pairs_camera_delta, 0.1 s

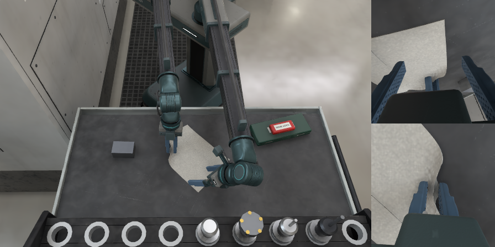R -54 101 1111, -2 71 70, -100 -5 3, 15. L 53 182 1006, -51 17 84, -73 44 -53, 80. Camera 996, 0 -55 -83

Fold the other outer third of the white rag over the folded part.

R: position x=+4 y=+1 z=+0 rotation rx=-0.4 ry=+0.0 rz=-0.1 grip=-7 | L: position x=+0 y=+1 z=+0
